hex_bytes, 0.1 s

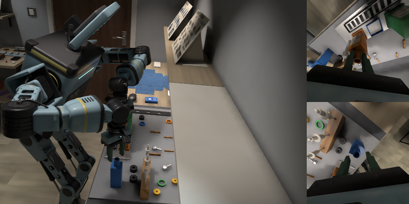R -96 658 762, -1 100 0, -70 0 -71, 48. L -85 674 1003, 20 96 -21, 72 0 69, 23. Base. Camera 831, 4 47 88, 100 -8 0

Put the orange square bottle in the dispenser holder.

80080080080080080091380B800823800800800FFF800800800
